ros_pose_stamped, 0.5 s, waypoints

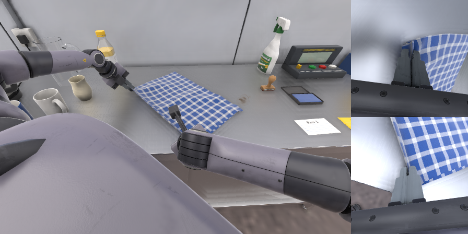R 374 232 30, 51 46 -73, 86 -28 43, 3. L 436 631 32, 57 1 -82, 81 -17 56, 6. Head 42 43. Camera 120 56 415, 54 49 -68, 67 -74 0
right_pose: {position: {x: 0.3740, y: 0.2322, z: 0.0305}, orientation: {x: -0.709, y: -0.601, z: -0.369, w: 0.009}}
right_gripper: {position: 0.0026}
left_pose: {position: {x: 0.4362, y: 0.6312, z: 0.0319}, orientation: {x: 0.730, y: 0.615, z: 0.233, w: 0.187}}
left_gripper: {position: 0.0062}
head: {pan: 0.734, tilt: 0.750}

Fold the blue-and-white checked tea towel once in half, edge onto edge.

right_pose: {position: {x: 0.3748, y: 0.2311, z: 0.0310}, orientation: {x: -0.710, y: -0.601, z: -0.368, w: 0.007}}
right_gripper: {position: 0.0059}
left_pose: {position: {x: 0.4304, y: 0.6280, z: 0.0360}, orientation: {x: 0.721, y: 0.611, z: 0.322, w: 0.059}}
left_gripper: {position: 0.0000}
head: {pan: 0.735, tilt: 0.748}
